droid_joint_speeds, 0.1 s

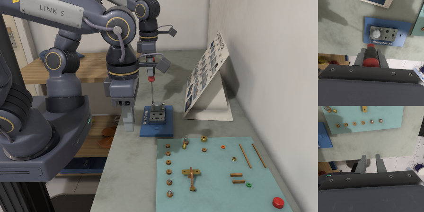R joints -6 9 -6 101 -20 71 6, 406 -276 1047, 0 0 -100, 1 -100 0, 24. L joints -11 23 14 97 -25 71 35, 434 117 1033, 0 0 -100, 1 -100 0, 29. Torso joints 505. Base. Camera 498 -761 1350, -4 88 -47, 100 2 -4

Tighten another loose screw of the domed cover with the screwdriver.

[0.00, 0.00, 0.00, 0.00, 0.00, 0.00, 0.00, 0.78, 0.28, 0.03, 0.34, 0.00, -0.13, 0.06, -2.08, 0.99, 0.000, 0.000, 0.000, 0.00]
